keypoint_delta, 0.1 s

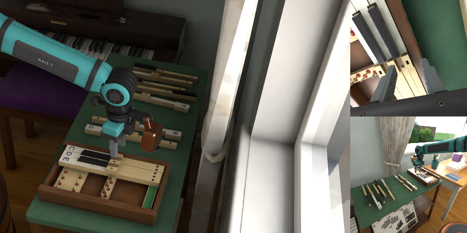R -75 1044 1071, -1 100 0, 37 0 93, 41. Camera 1137, 6 65 76, 100 -9 0

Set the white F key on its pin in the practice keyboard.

R514501561489499506509499496
